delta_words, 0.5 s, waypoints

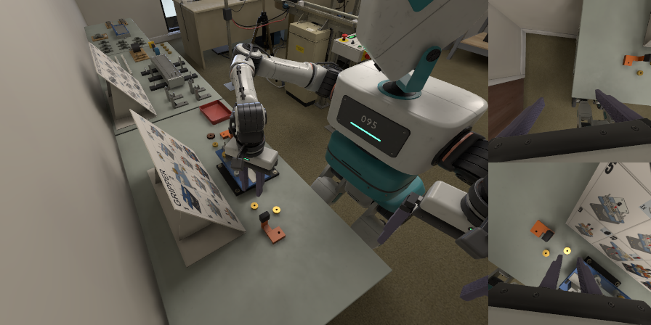R -4 558 413, 0 100 0, -87 0 49, 36. L 303 445 153, 0 100 0, -70 0 71, 128. Base. Camera 651, -4 73 68, 100 5 0

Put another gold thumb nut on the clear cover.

R right 5 down 51 near 9 ccw 38 L up 1 B500500500
